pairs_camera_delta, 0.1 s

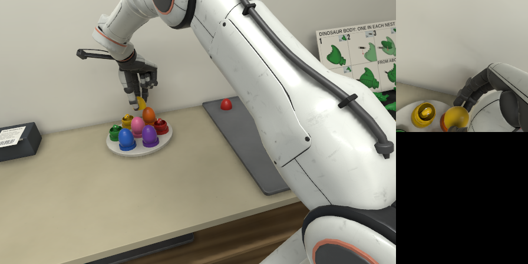R -214 -112 926, 6 84 54, 12 -54 83, 36, tips 22 36 177, 34 93 178, 9 94 178, -15 61 80, -31 59 73. Base. Camera 521, -6 -84 -55

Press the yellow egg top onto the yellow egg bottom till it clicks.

position x=-44 y=+12 z=+18 rotation rx=+0.6 ry=+1.6 rz=+1.1 grip=-15 thumb thumb_x=+2 thumb_y=+14 thumb_z=-3 index index_x=-1 index_y=-7 index_z=-2 middle middle_x=+0 middle_y=-6 middle_z=-2 ring ring_x=+0 ring_y=+1 ring_z=+0 little little_x=+1 little_y=+0 little_z=+1 | base forward=+0 left=+0 turn_left=+0.0
